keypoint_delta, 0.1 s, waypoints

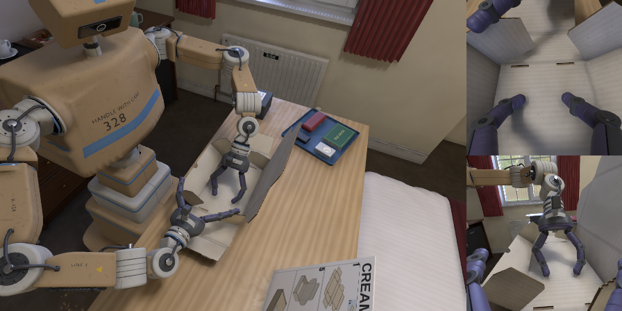R -31 643 442, 40 6 91, 91 11 -41, 126, tips 0 -85 140, 0 103 128. L 22 718 484, -26 75 -60, -92 0 40, 51, tips 0 33 146, 0 -35 147. Base. Camera 736, 5 73 68, 100 -7 0

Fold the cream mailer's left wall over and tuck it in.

R500512504498504499500490502t500499500i500508492 L501508501513502496487503507t500496500i500501501 B501500500
